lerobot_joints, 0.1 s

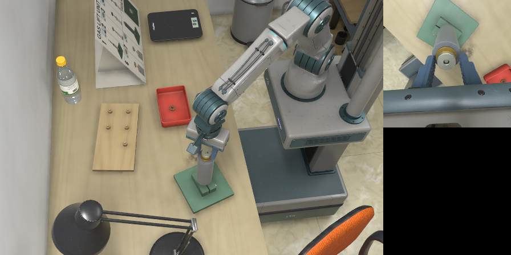R joints -48 26 -13 89 6 66 155, 477 332 228, 0 0 -100, 85 -52 0, 38. Torso joints 456. Camera 624 968 1341, -9 -54 -83, -99 13 2
{"j1.pos": -47.9, "j2.pos": 26.3, "j3.pos": -13.1, "j4.pos": 88.6, "j5.pos": 6.3, "j6.pos": 66.1, "j7.pos": 155.0, "grip.pos": 35, "t1.pos": 456.3}

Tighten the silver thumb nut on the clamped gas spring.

{"j1.pos": -47.5, "j2.pos": 26.2, "j3.pos": -12.4, "j4.pos": 88.7, "j5.pos": 5.8, "j6.pos": 66.0, "j7.pos": 152.0, "grip.pos": 35, "t1.pos": 456.3}
